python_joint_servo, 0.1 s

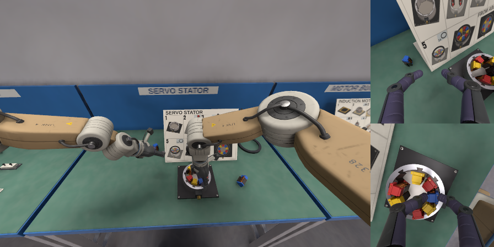R joints 98 -8 -122 76 -65 13 -26, 400 -80 70, 3 -10 -99, -93 -36 1, 17, tips 0 -16 145, 0 17 146. L joints 98 30 -114 107 -37 -28 -142, 506 120 152, 57 -33 -75, -50 -87 0, 38, tips 0 27 146, 0 -27 147. Torso joints 549. Base. Head -1 37. Camera 107 -1 613, 80 -2 -60, -2 -100 0
right.servo_j([1.717, -0.148, -2.136, 1.326, -1.131, 0.225, -0.450])
right.gripper.move(0.017)
right.move_thumb(0.000, -0.016, 0.145)
right.move_index(0.000, 0.017, 0.146)
left.servo_j([1.711, 0.522, -1.997, 1.874, -0.650, -0.496, -2.480])
left.gripper.move(0.038)
left.move_thumb(0.000, 0.027, 0.146)
left.move_index(0.000, -0.027, 0.147)
torso.move(0.549)
base.move(0.000, 0.000, 0.000)
head.move(-0.023, 0.640)

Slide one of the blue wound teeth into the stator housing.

right.servo_j([1.716, -0.148, -2.137, 1.325, -1.129, 0.225, -0.451])
right.gripper.move(0.004)
right.move_thumb(0.000, -0.013, 0.143)
right.move_index(0.000, 0.011, 0.144)
left.servo_j([1.711, 0.522, -1.997, 1.873, -0.649, -0.496, -2.481])
